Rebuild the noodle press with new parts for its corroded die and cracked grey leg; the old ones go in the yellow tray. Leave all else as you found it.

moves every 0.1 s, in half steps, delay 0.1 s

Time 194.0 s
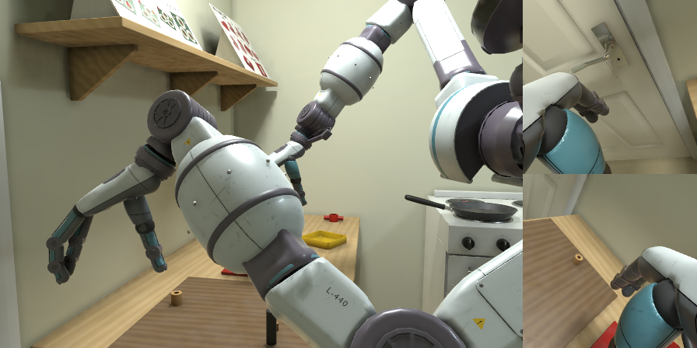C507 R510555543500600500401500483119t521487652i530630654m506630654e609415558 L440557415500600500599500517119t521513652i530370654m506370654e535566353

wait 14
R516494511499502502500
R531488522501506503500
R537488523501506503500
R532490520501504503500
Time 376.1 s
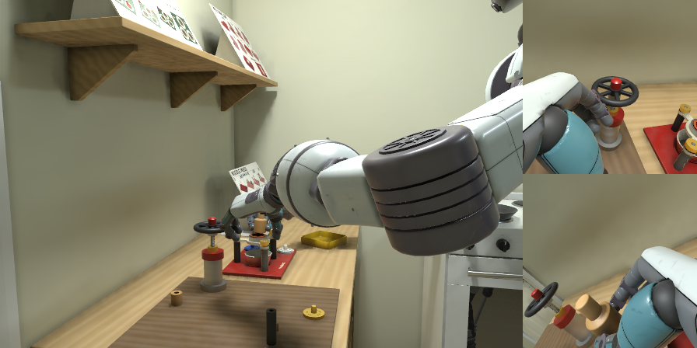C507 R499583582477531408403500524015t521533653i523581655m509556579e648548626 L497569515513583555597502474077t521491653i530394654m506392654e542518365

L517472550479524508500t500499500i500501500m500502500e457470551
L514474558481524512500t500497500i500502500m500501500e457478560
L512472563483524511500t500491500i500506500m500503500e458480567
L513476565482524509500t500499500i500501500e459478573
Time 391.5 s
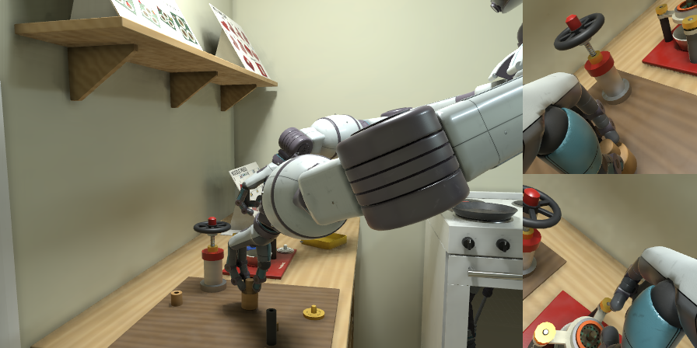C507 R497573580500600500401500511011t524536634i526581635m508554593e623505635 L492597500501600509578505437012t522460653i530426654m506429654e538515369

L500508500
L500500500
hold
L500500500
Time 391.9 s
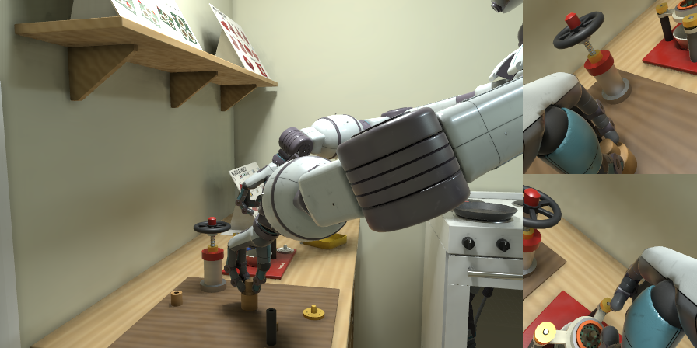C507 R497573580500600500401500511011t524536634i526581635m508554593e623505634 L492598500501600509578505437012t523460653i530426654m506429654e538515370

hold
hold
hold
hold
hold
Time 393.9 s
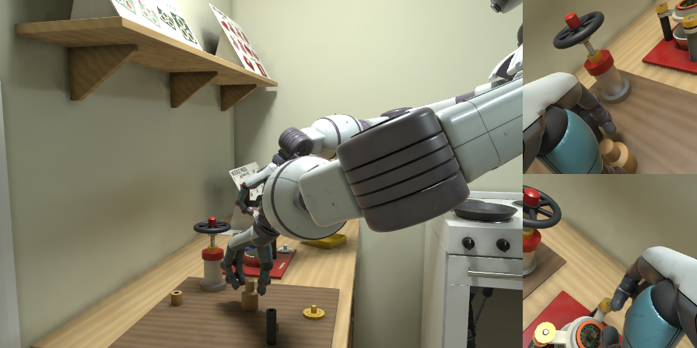C507 R497573580500600500401500511011t524536634i526581635m508554593e623505635 L492598500501600509578505437046t522476653i530409655m506409654e538515369

hold
R500504500 L500482500
R500510500 L500460500
R499514503 L500440504
R499518503t500500499 L505434513500502500500i500499500m500499500
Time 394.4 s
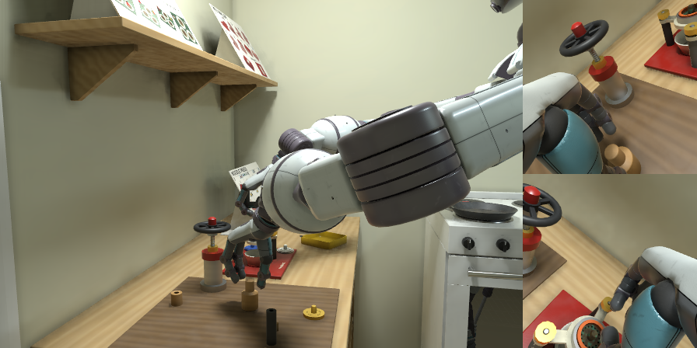C507 R497575580500600500401500511011t524536634i526581635m508554593e623505634 L492592500501600509578505437046t522476653i530409655m506409654e538514369

R499520503t500501499i500499500 L511438530498510501500e483470515
R500522500t500501500 L517450547496518500500t500501500
R498522501 L524458560494522501500
R499524503 L529462566494524501500i500499500m500499500
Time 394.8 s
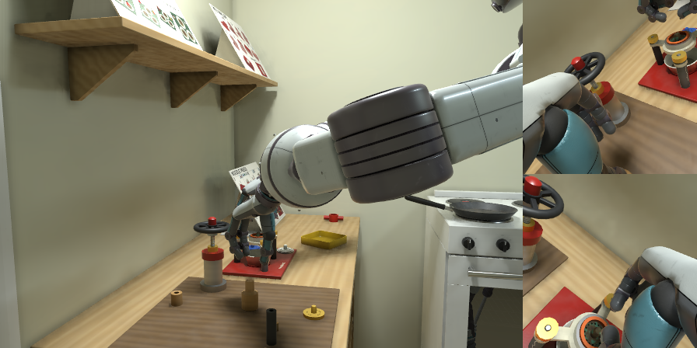C507 R497580580500600500401500511010t524537633i526580635m508554593e623508634 L496579509501600507571504429047t521476653i530408655m506408654e534507374

R499522503t500501499i500498499m500500499 L530462568494524501500
R501520502t499500500i500499500m500500499 L529462566494524501500t500501500e468478557
R501518502m500500501 L527468558496522500500e472478550
R501514502m500500501 L523472549496518500500e479482542
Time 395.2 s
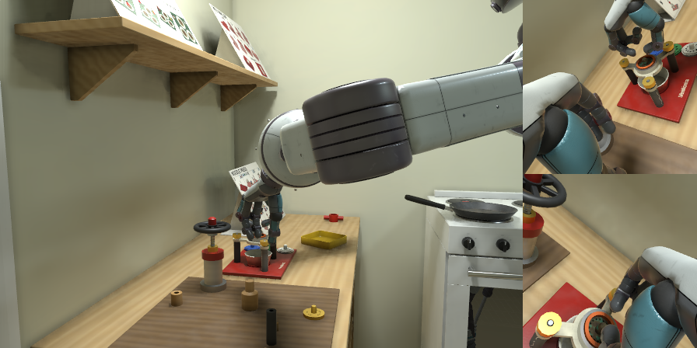C507 R497584580500600500401500511009t524537633i526579635m508554593e623510633 L502572522501600502557501418049t521477653i530407655m506407654e527504385

R500512500i500501500 L516480535498512501500e487488531
R500504500 L509484522498508501500
R502506499 L505496509
hold
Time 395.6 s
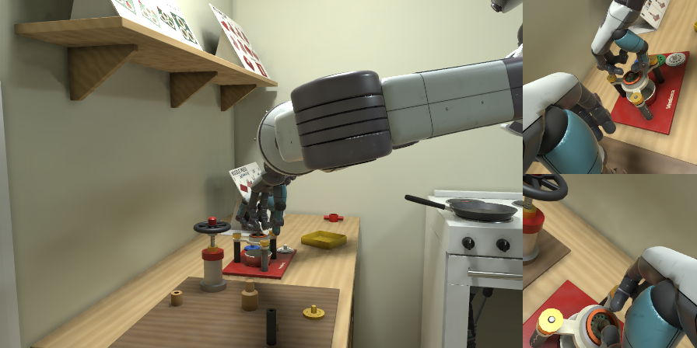C507 R497586580500600500401500511010t524537633i526580635m508554593e623510633 L504569528500600500552500414049t521477653i530407655m506407654e525502390

hold
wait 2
R500504500t501501500i500499500
R500506500
R500508500
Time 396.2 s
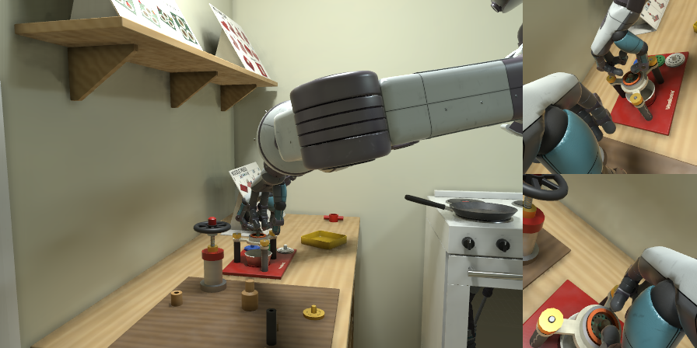C507 R497586580500600500401500511010t524537633i526580635m508554593e623511633 L504568528500600500552500414049t521477653i530407655m506407654e525502390

R500506500
R500506500
R500506500
R501508502
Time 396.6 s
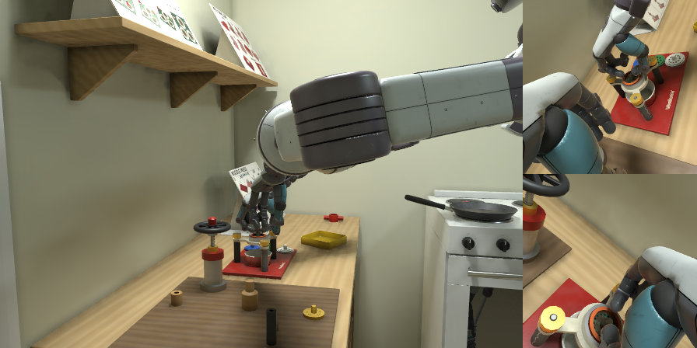C507 R497588580500600500401500511009t524538633i526579635m508554593e623512633 L504569528500600500552500414049t521477653i530407655m506407654e525502390

R501508502
R498506501
R498506501t500499500
R500506500t499500500
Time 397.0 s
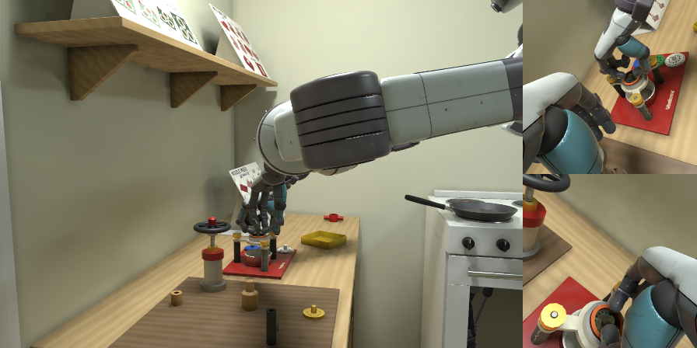C507 R497589581500600500401500511009t524538633i526579635m508554593e623512632 L504569528500600500552500414049t521477653i530407655m506407654e525502390

R502506499
R500508500
R500510500
R500500500t501500500
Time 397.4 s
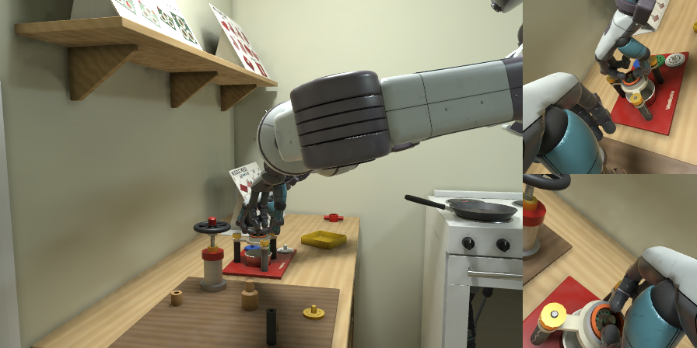C507 R496590581500600500401500511009t524537633i526579635m508554593e623513632 L504568528500600500552500414049t521477653i530407655m506407654e525502390

hold
R500500500i500500501
hold
hold
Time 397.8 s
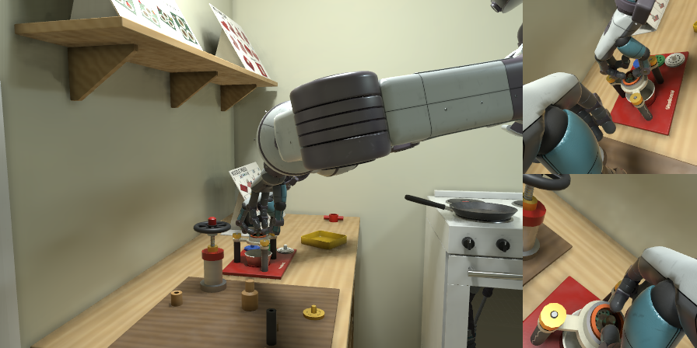C507 R497589581500600500401500511009t525537633i526579635m508554593e623513632 L504569528500600500552500414049t521477653i530407655m506407654e525502390

hold
Rt500503500i500497500
Rt500505500i501495500
Ri501495500
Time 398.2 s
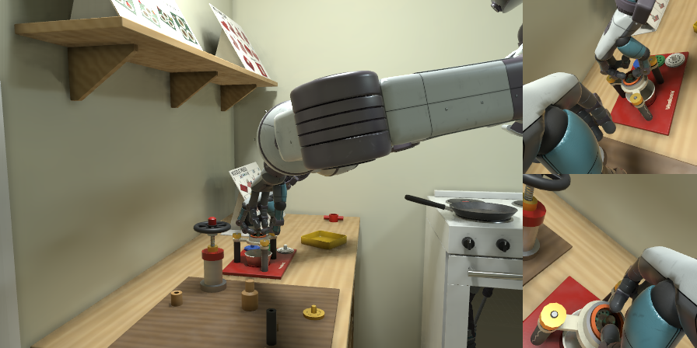C507 R497589581500600500401500511007t525539633i526578635m508554593e623513632 L504568528500600500552500414049t521477653i530407655m506407654e525502390

Rt499503500i500495500
Rt499503500i500495500
Rt500498500i501495500
Ri500495500
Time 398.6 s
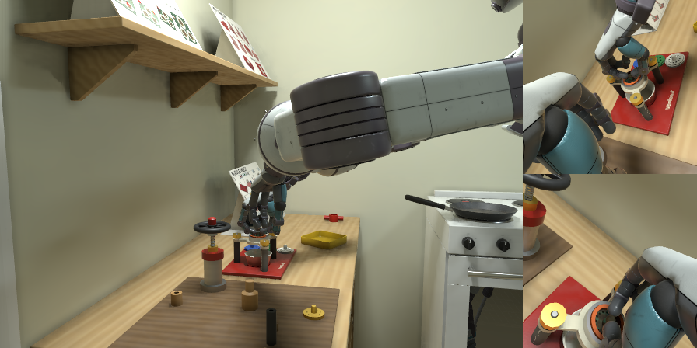C507 R497589581500600500401500511000t524542634i527571636m508554593e623513632 L504568528500600500552500414049t521477653i530407655m506407654e525502390

R500502500t500501499i500499499m500500499
Rt500505498i500498498m500500497
Ri501497498m500499496
Rt501505498i501496498m500500496
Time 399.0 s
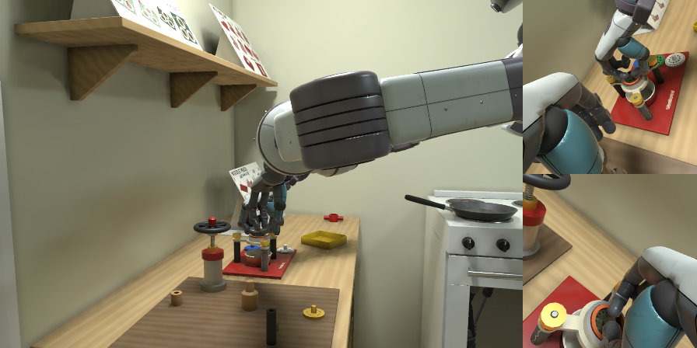C507 R497590581500600500401500511000t524542633i527570635m509554591e623513632 L504569528500600500552500414049t521477653i530407655m506407654e525502390

R500502500t501504499m500500496
Rm500500496
R499504498i501495498m500500496
Rt501505499m500500496
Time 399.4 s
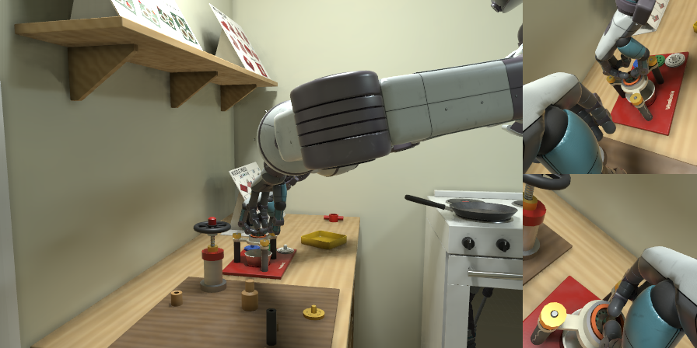C507 R497590581500600500401500511000t524543633i528570635m509554585e623513632 L504568528500600500552500414049t521477653i530407655m506407654e525502390

Rt501505498i501494497m500500496
R500502500
Rt501506498m500501497
hold
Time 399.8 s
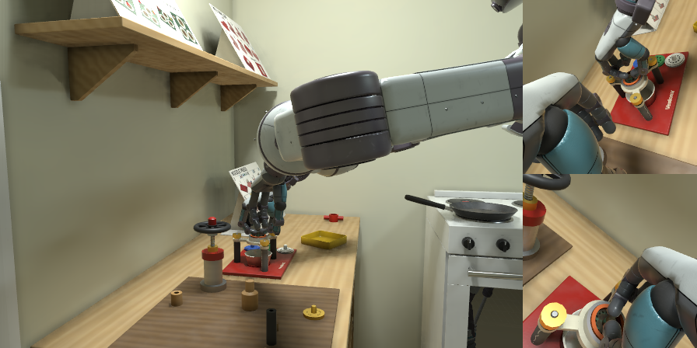C507 R497590581500600500401500511000t524543633i528570635m509554581e623513632 L504569528500600500552500414049t521477653i530407655m506407654e525502390

hold
hold
Rm500501499
hold
hold
hold
R500504500
hold
R500502500
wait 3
R500500500
R500496500
R500492500
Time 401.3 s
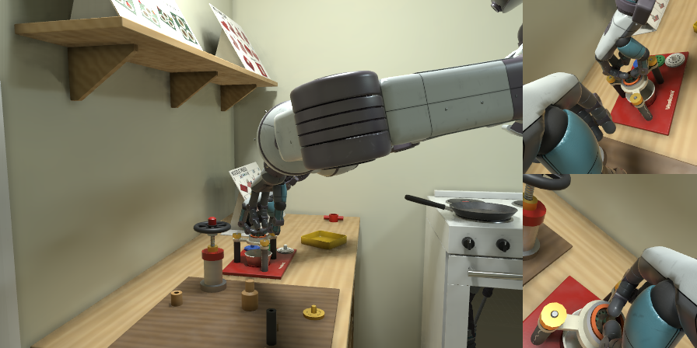C507 R497590581500600500401500511000t524543633i528570635m509556579e623513632 L504569528500600500552500414049t521477653i530407655m506407654e525502390

R500488500
R500486500
R500488500i501494498
R500488500t501503499i500496499
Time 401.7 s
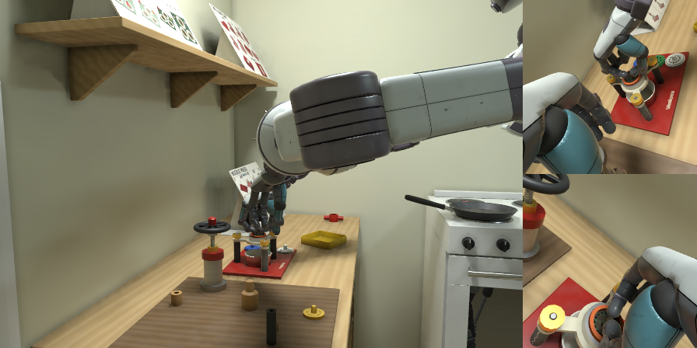C507 R497587581500600500401500511000t524544633i528570635m509556579e623512633 L504568528500600500552500414049t521477653i530407655m506407654e525502390

R500488500t501504498
R500486500t501505498i501496498
R500488500t501506497i501495497
R500488500i501494497
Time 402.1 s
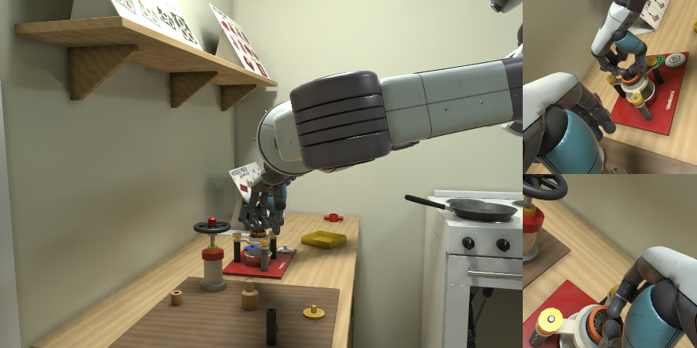C507 R497585581500600500401500511000t525543634i527569636m509556579e623511633 L504569528500600500552500414049t521477653i530407655m506407654e525502390

R500492500t501507497
R500494500
R500496500
Rt500506497i501494496
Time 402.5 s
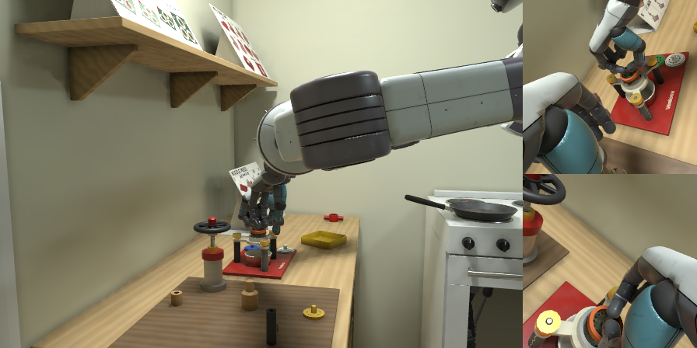C507 R497584581500600500401500511000t525544634i527569636m509556579e623511633 L504568528500600500552500414049t521477653i530407655m506407654e525502390

hold
hold
hold
hold
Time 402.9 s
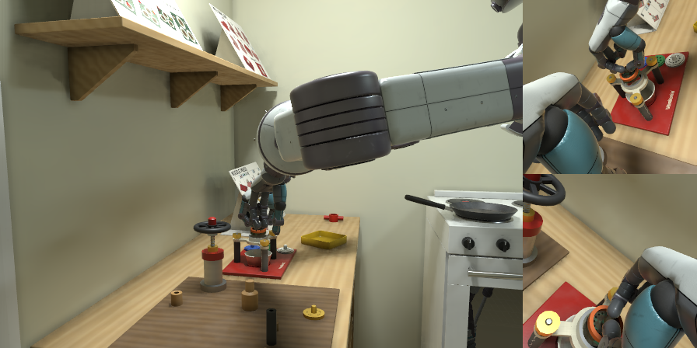C507 R497583581500600500401500511000t525544634i527570636m509556579e623511633 L504569528500600500552500414049t521477653i530407655m506407654e525502390

R502482499
R503464501
R508452507e510472511
R518456518
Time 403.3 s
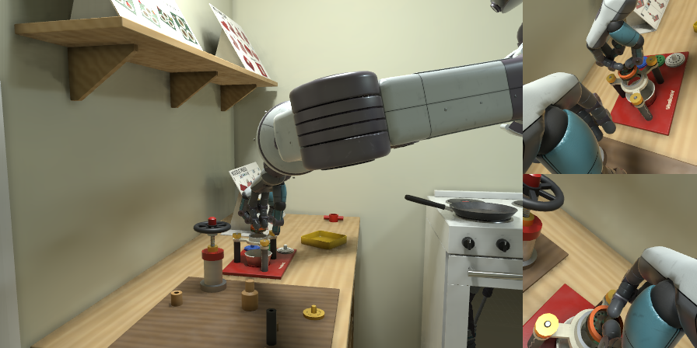C507 R497580581500600500401500511000t525544634i527570636m509556579e624509634 L504569528500600500552500414049t521477653i530407655m506407654e525502390

R531472534500498500500
R542494548500496500500
R549508556499494498500
R550508558e563488526
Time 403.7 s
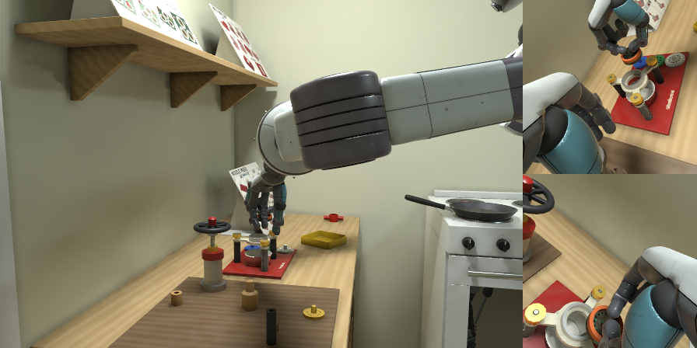C507 R504574589500600501400500509000t525544634i527570636m509556579e634505639 L504569528501600500552500414049t521477653i530407655m506407654e525502390

R551508557500496500500e564486524
R553508556500496500500e565488521
R551506557500496500500e564488519
R548506559499496498500
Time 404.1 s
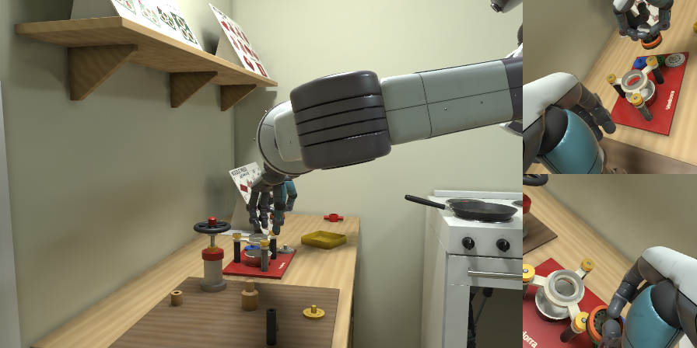C507 R514576599500600501400500506000t525544634i527570636m509556579e645503643 L504568528500600500552500414049t521477653i530407655m506407654e525501390

R548506559499496498500
R548506559498496501500
R551508559500496500500
R551506559500496500500
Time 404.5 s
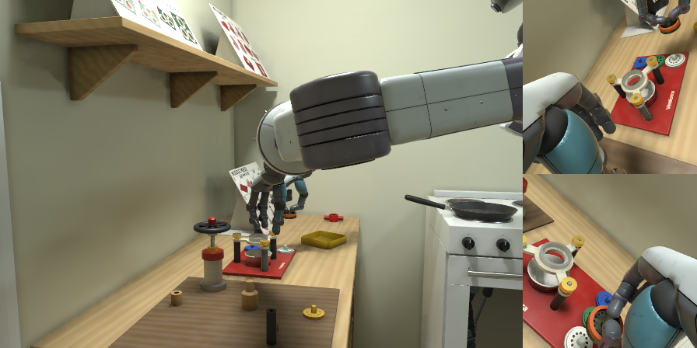C507 R525578613499600500400499503000t525544634i527570636m509556579e661501647 L504569528500600500552500414049t521477653i530407655m506407654e525502390

R551504557499496498500
R552506554499496498500e555482506
R551506555500496500500e552482505
R550506558500496500500e553484502
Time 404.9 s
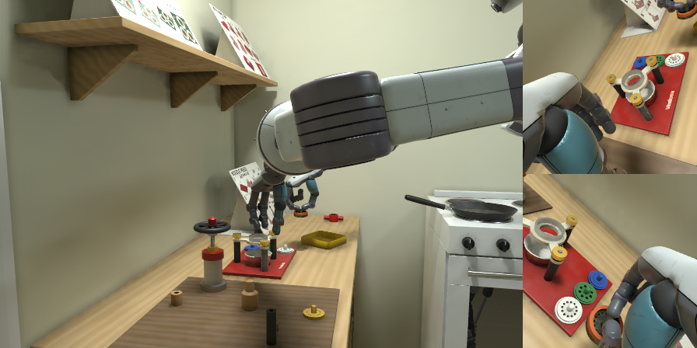C507 R536579625500600500400500499000t525544634i527570636m509556579e673497648 L504568528500600500552500414049t521477653i530407655m506407654e525502390

R551508557
R549504556500496500500
R552512554499496498500
R549510556499496498500
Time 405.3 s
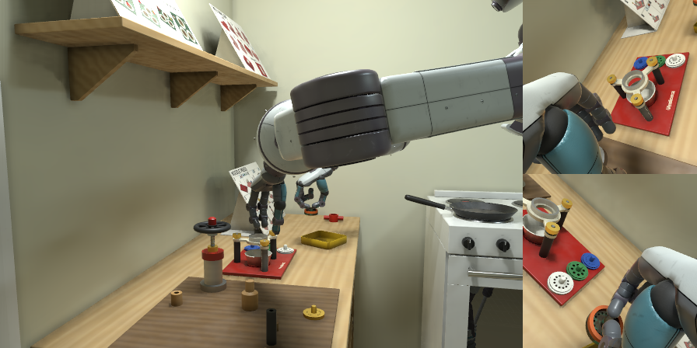C507 R547581638500600501400500496000t525544634i527570636m509556579e684495648 L504569528501600500552500414049t521477653i530407655m506407654e525502390

R545514553500496500500
R539524545500496500500
R530534536
R520544526
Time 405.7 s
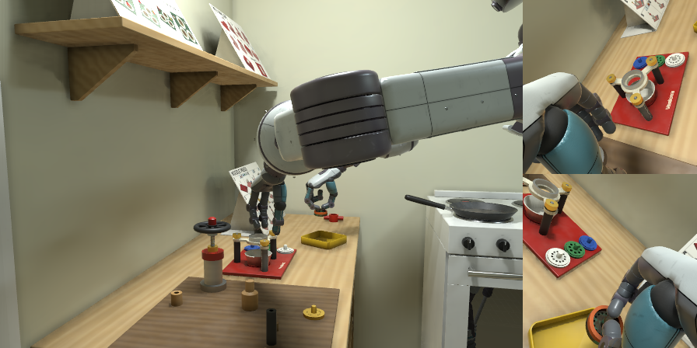C507 R555584647500600500400500494000t525544634i527570636m509556579e689495648 L504569528500600500552500414049t521477653i530407655m506407654e525501390

R514558513
R507566505
R502562499e482514500
R499554498e480510501
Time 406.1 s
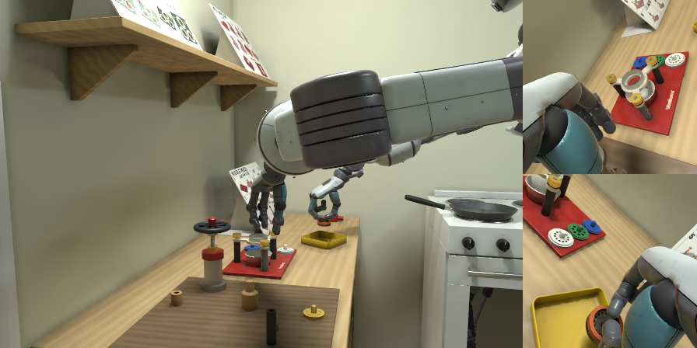C507 R558596651500600500400500494000t525544634i527570636m509556579e689498647 L504569528500600500552500414049t521477653i530407655m506407654e525501390

R498538501
R500528500
R500510500
hold
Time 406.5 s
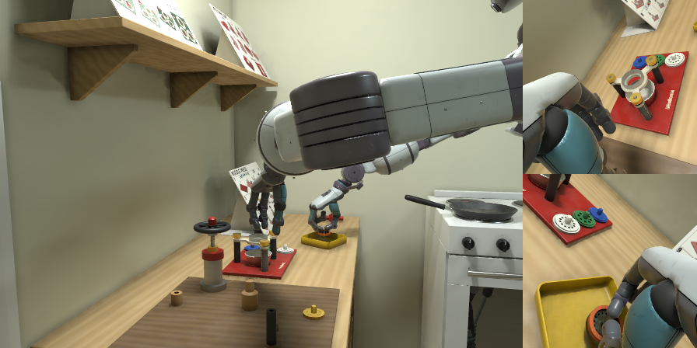C507 R558605651500600500400500494000t525544634i527570636m509556579e685500647 L504568528500600500552500414049t521477653i530407655m506407654e525501390

hold
hold
hold
R498502501
R498504501
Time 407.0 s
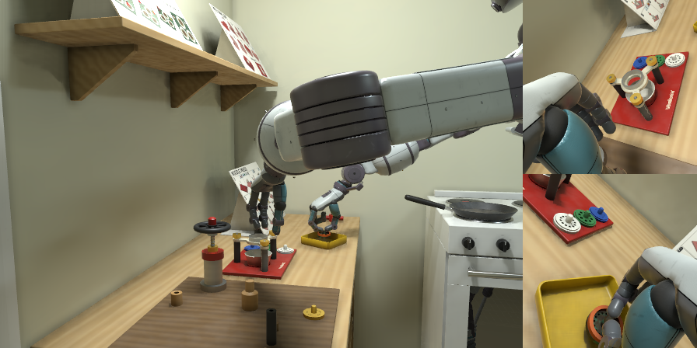C507 R558605651500600500400500494000t525544634i527570636m509556579e685500647 L504569528500600500552500414049t521477653i530407655m506407654e525502390

R500506500
R500506500
R500508500
R498508501
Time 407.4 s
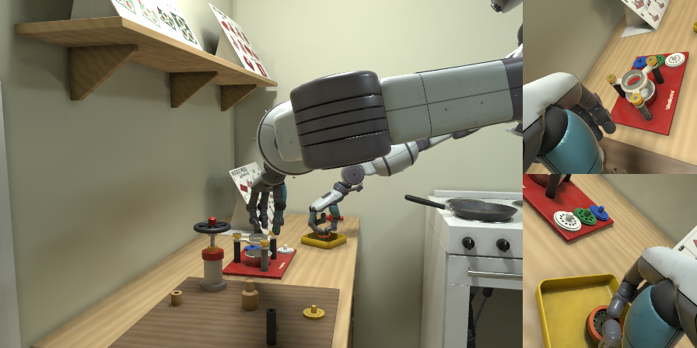C507 R558607651500600500400500494000t525544634i527570636m509556579e685501647 L504569528500600500552500414049t521477653i530407655m506407654e525502390

R499506503
R501506502
R500506500
R502506499
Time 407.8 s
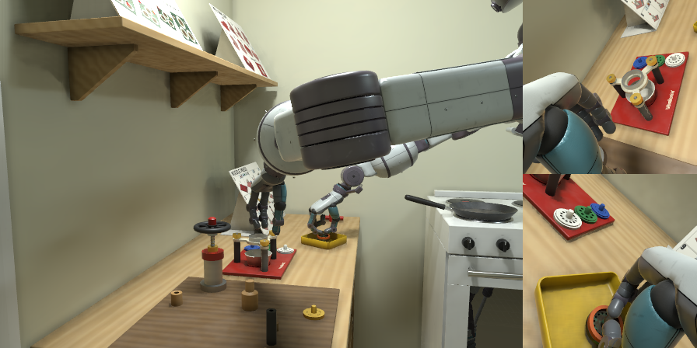C507 R558609651500600500400500494000t525544634i527570636m509556579e684501647 L504569528500600500552500414049t521477653i530407655m506407654e525502390

R502506499
R500506500
R499506498
R499506498
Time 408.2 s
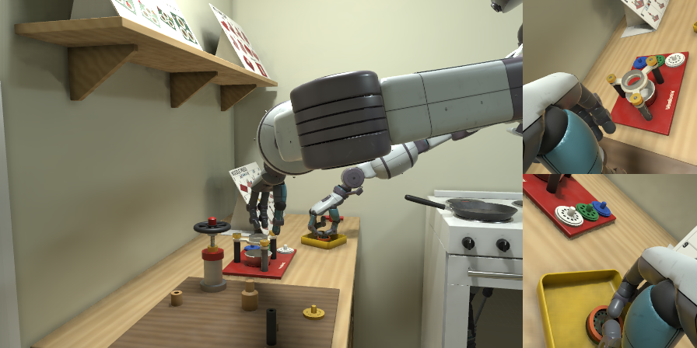C507 R558610651500600500400500494000t525544634i527570636m509556579e684502647 L504569528500600500552500414049t521477653i530407655m506407654e525502390

R500506500
R500498500
hold
hold
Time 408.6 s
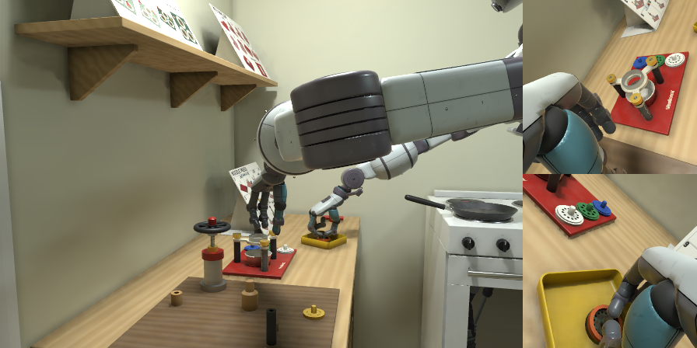C507 R558610651500600500400500494000t525543634i527569636m509556579e683502647 L504569528500600500552500414049t521477653i530407655m506407654e525502390

hold
hold
hold
R500500500t500505498i501496498
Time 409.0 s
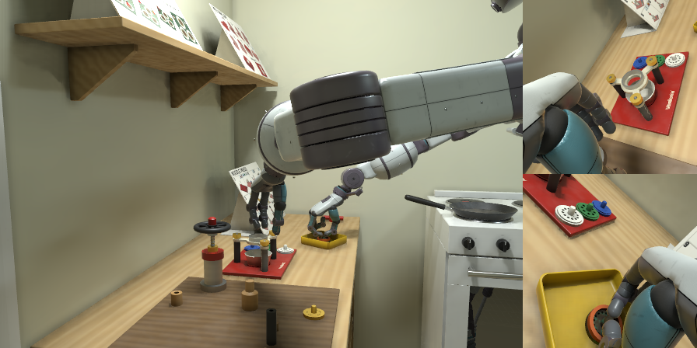C507 R558610651500600500400500494000t525543634i527569636m509556579e683502647 L504569528500600500552500414049t521477653i530407655m506407654e525502390

Rt500501499i500499499
Rt500499500i500501500
hold
Rt500498500i500501500
Rt500497500i499505500m500499505
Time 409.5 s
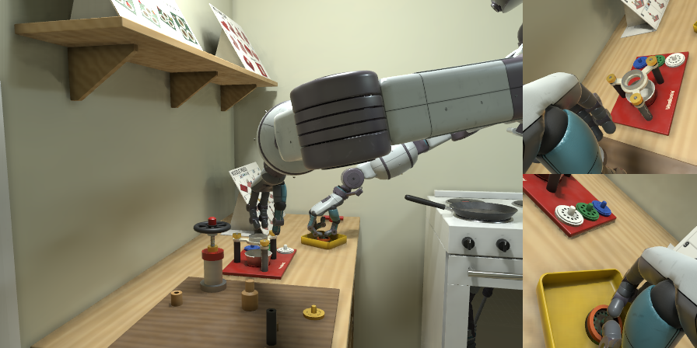C507 R558610651500600500400500494000t524543634i527570636m509556579e683502647 L504569528500600500552500414049t521477653i530407655m506407654e525502390

Rt500494500i499508500m500498509
Rt500496500m500498509
Rt500498500m500500507
Rm500500505
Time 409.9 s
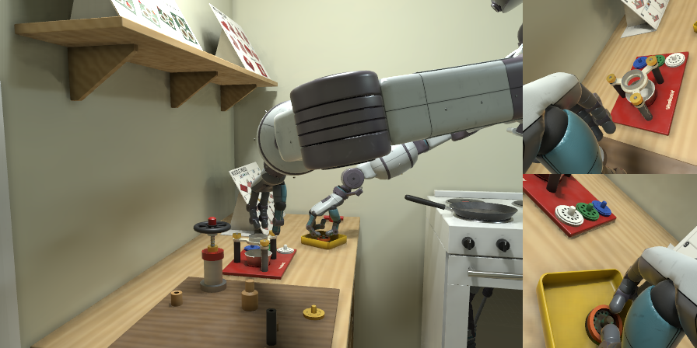C507 R558610651500600500400500494008t524538633i526578636m509554589e683502647 L504569528500600500552500414049t521477653i530407655m506407654e525502390

hold
Rm500500502
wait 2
R500490500
R499478498t500499500i500502500
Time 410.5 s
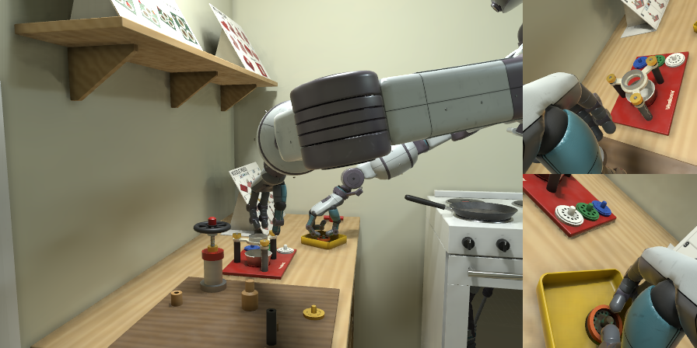C507 R558610651500600500400500494008t524538633i526578636m509554593e684502647 L504569528500600500552500414049t521477653i530407655m506407654e525502390

R500464500t500495500i499505500
R502458499t500499500i500501500
R502456499t500497500i500503500
R502456499
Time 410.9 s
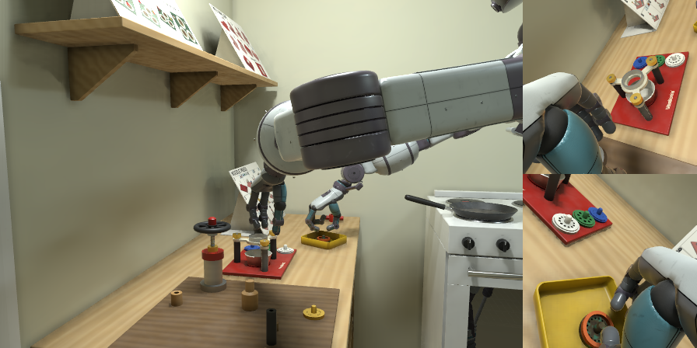C507 R558603651500600501400500494012t524535633i526581636m509554593e687499647 L504568528500600500552500414049t521477653i530407655m506407654e525502390

R498460501t500494500i499505500
R498466501t500499500i500501500
R498476501t500497500i499503500
R499482503t500494500i499505499
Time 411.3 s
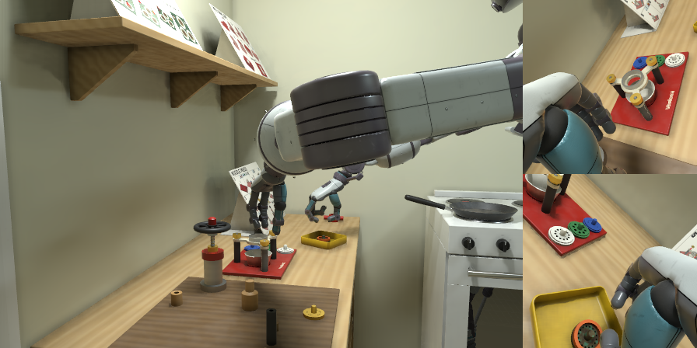C507 R558595651500600501400500494018t524532633i525585636m509554593e688497647 L504569528500600500552500414049t521477653i530407655m506407654e525502390

R500490500t500490502i499509501
Rt499491505i498508504
hold
hold
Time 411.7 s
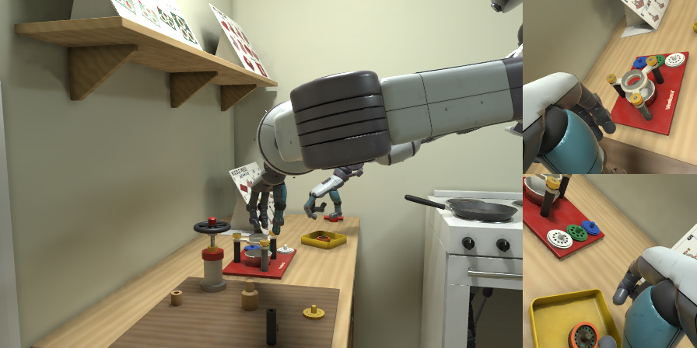C507 R558593651500600500400500494032t524522637i524594638m509554593e689497647 L504569528500600500552500414049t521477653i530407655m506407654e525502390

hold
Ri500500501
Rt500498504i499504506
Rt500488511i498515512
Rt500476514i498526512
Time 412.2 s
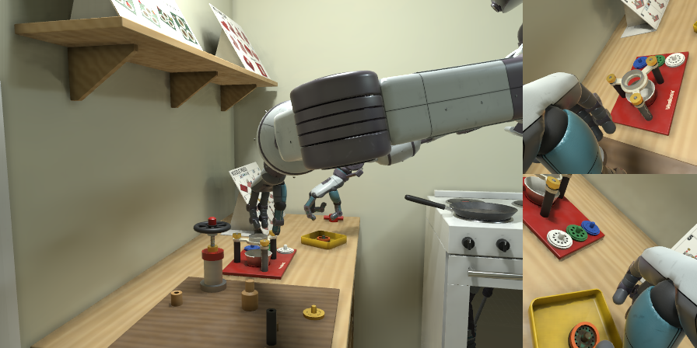C507 R558593651500600500400500494035t523520639i523597642m509554593e689497647 L504569528500600500552500414049t521477653i530407655m506407654e525502390

Rt498472509i500526506
Rt500480503i501514502
Rt499490499i501507499
Rt499496499
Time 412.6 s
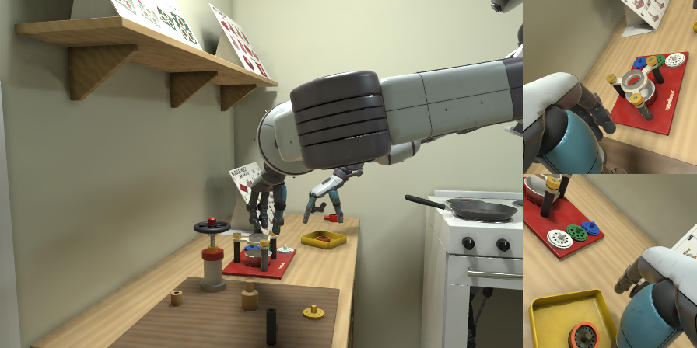C507 R558593651500600500400500494081t522489653i522628653m509554593e689497647 L504569528500600500552500414049t521477653i530407655m506407654e525502390

hold
R499498498t500501500i499500500
R492492488
R482486473500504500500t500501500i500498500
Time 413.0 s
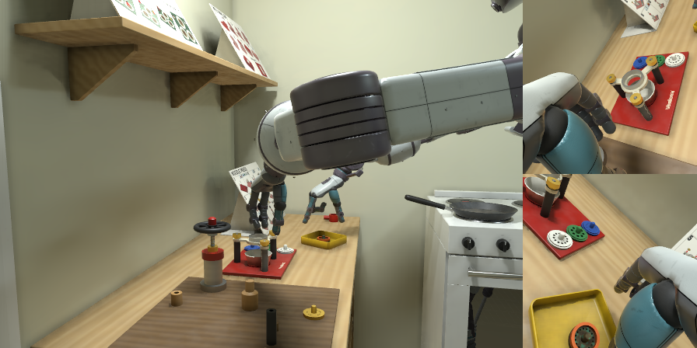C507 R558592650500600500400500494082t522488652i521627654m509554593e689497647 L504569528500600500552500414049t521477653i530407655m506407654e525502390

R469478457500508500500t500503501i500496501
R462470448500510500500t499508502i500497501
R460468444500510500500t500511502i500495502m500500498e472496503
R461470446500510500500t500504500i500495500m500500501
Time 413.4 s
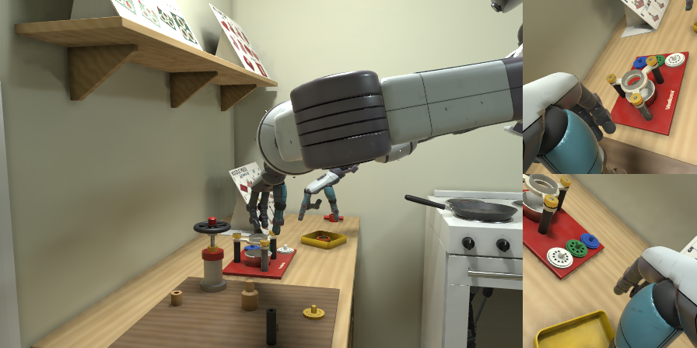C507 R551587641500600500400500500075t521493654i521624655m509554593e686497648 L504569528500600500552500414049t521477653i530407655m506407654e525502390

R460470444500510500500t500502499m500500501
R460470444500510500500t500502499i500498499
R457468443501510502500t500506500i500495500
R457470441500510500500t500506500i500494500
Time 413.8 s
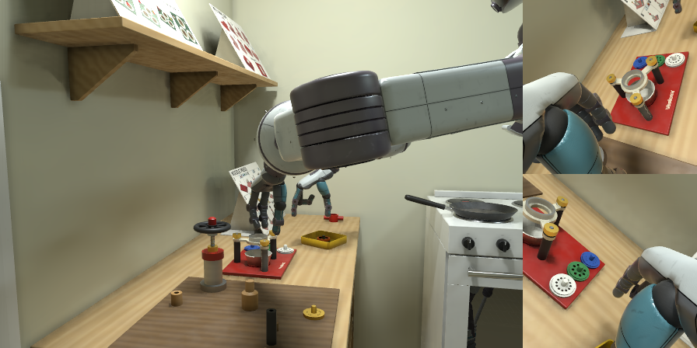C507 R543581629500600500400500507067t522499653i522617655m509554593e679497648 L504568528500600500552500414049t521477653i530407655m506407654e525502390

R457472441500508500500t500507500i500492500
R456476444500510500500t500509500i500491500e447502498
R454482445500512500500t500510500i500490500
R452484446500514500500t500502500i500498500m500500499
